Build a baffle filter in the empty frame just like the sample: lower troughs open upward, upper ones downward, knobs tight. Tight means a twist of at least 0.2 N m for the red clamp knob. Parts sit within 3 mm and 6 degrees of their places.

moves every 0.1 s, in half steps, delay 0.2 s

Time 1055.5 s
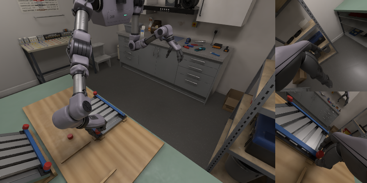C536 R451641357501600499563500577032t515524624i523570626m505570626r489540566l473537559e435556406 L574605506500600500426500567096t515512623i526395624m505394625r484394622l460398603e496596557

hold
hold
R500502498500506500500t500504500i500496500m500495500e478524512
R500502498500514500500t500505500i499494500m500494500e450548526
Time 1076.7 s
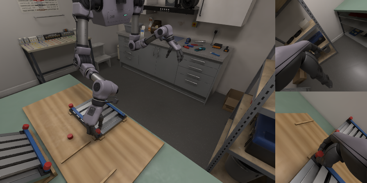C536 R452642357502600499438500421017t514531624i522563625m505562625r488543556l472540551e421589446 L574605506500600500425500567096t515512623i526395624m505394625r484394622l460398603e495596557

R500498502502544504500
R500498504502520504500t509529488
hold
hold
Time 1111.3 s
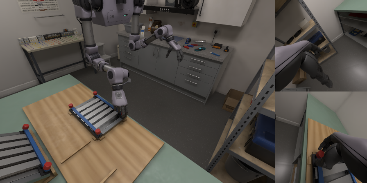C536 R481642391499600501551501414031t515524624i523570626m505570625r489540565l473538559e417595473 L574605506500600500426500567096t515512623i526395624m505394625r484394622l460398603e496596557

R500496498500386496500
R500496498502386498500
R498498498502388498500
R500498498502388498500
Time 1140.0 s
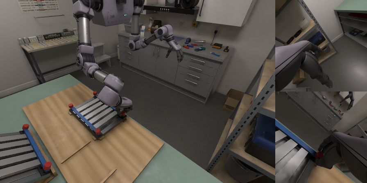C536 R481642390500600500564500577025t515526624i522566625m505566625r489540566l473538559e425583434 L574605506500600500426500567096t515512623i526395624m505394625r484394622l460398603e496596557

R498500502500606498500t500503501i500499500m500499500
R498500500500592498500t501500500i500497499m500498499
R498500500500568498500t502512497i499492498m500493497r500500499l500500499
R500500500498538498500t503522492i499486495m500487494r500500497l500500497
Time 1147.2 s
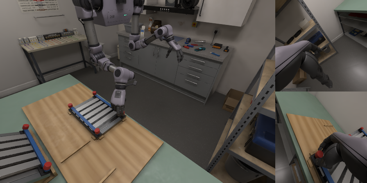C536 R479642391501600500477500403024t515526624i522566625m505565626r489540566l473538559e434595477 L574605506500600500426500567096t515512623i526395624m505394625r484394622l460398603e495596557

R500500502500556502500t500501500i500501500m500500499
R500500504502528502500t501511497i499494498m500494497r500500499l500500499
Rt503522493i499487497m500489495r500500497l500500497
R500500500500500500500t503524491i499485495m500487494
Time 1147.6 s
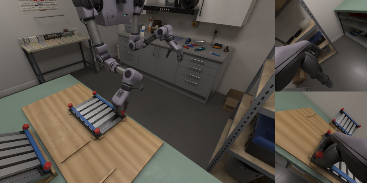C536 R480642391500600500433500426022t515528624i522566625m505563625r489540566l473538559e444593472 L574605506500600500426500567096t515512623i526395624m505394625r484394622l460398603e495596557

Rt502519494i499488497m500490496r500500497l500500498
Ri499488496r500500497l500500498
R500500500500506500500t502520493m500490496l500500498
R500500500500530500500t503521493r500500497l500500498
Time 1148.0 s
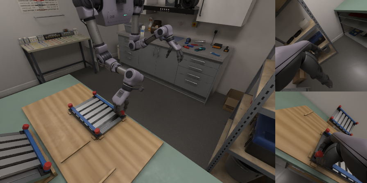C536 R480642391500600500433500426018t515530624i522564625m505561625r489540562l473538556e444593472 L574605506500600500426500567096t515512623i526395624m505394625r484394622l460398603e495596557

R502500500500550500500t503522492i499488496l500501498
R502500500502542500500i499488496m500489495r500501497l500501498
R500498502502524500500t506525491i499487496m500487494l500501498
Rt508527489i499485495m500485493r500501498
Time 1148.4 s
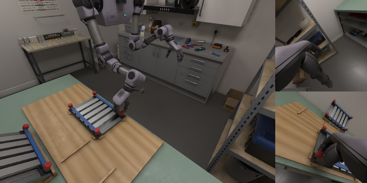C536 R480642390500600500417500445017t512530623i522563625m505562625r489540559l473538553e449592467 L574605506500600500426500567096t515512623i526395624m505394625r484394622l460398603e495596557

R500500502500504502500i499486495r500501499l500501499
Rt509527489r500501499
Rr500502499l500501499
R498498504502506498500
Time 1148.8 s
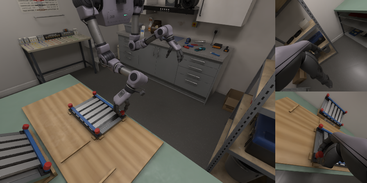C536 R480642390500600500413500451017t511531623i522563625m505562625r488542556l472539551e450591466 L574605506500600500426500567096t515512623i526395624m505394625r484394622l460398603e495596557

R500500502502522498500
R500500502500534500500t510527489
R500498504500526500500
hold
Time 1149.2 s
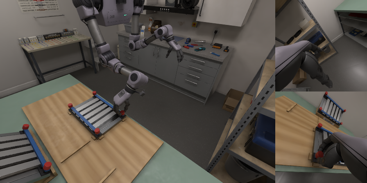C536 R480642390500600500408500460017t511531623i522562625m505562625r488543556l472540551e452590463 L574605506500600500426500567096t515512623i526395624m505394625r484394622l460398603e495596557

R500500502
hold
R502498498500500500500t507520493i499489496m500491496
R502498498500498500500t502506499i500497499m500497499
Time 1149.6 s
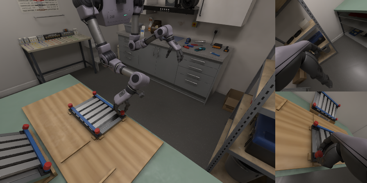C536 R480642391500600500406500467016t513531623i522564625m505560624r488543556l472540551e452590463 L574605506500600500426500567096t515512623i526395624m505394625r484394622l460398603e495596557

R502498498500496500500t500499500i500501500m500501500
R502500498500494500500
R502500498500492500500t501500500
R500500498500490500500t501499500i500501500m500500499
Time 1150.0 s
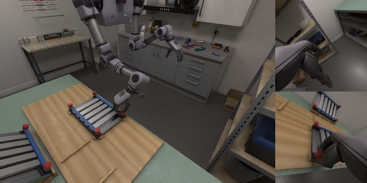C536 R480642391500600500407500464020t512529624i522565625m505562625r488543556l472540551e452590463 L574605506500600500426500567096t515512623i526395624m505394625r484394622l460398603e495596557

R500494500500488500500t501497500i500503500m500503500
R500478500t501493500i501507500m500509500r500498503l500499503
R500460500t501491500i501509500m500514500r500499505l501498505
R500444500i501506500m500509500r500499505l501498506
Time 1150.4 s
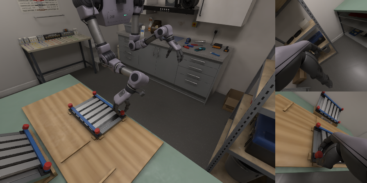C536 R480639391500600500410500457028t514525624i522569625m505566625r488543556l472540551e451590465 L574605506500600500426500567096t515512623i526395624m505394625r484394622l460398603e495596557

R500438500r500499506l500499505
R500446500t501499501
R500458500r500499504l500500502
R500478500r500499502
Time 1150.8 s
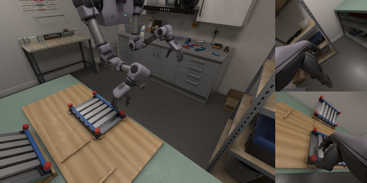C536 R480627391500600500410500457042t514518624i523575625m505575625r489541564l473538558e452590464 L574605506500600500426500567096t515512623i526395624m505394625r484394622l460398603e496596557

hold
R500500500
hold
hold
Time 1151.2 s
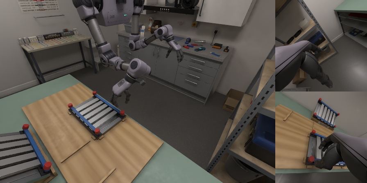C536 R480624391500600500410500457042t515519625i523575625m505575625r489540566l473538559e453590464 L574605506500600500426500567096t515512623i526395624m505394625r484394622l460398603e495596557

hold
hold
hold
hold
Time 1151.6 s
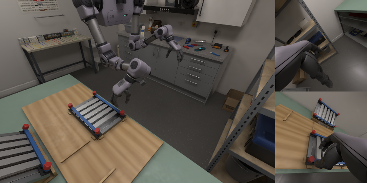C536 R480624391500600500410500457042t515519625i523575625m505575625r489540566l473538559e453590464 L574605506500600500426500567096t515512623i526395624m505394625r484394622l460398603e495596557

hold
hold
hold
hold
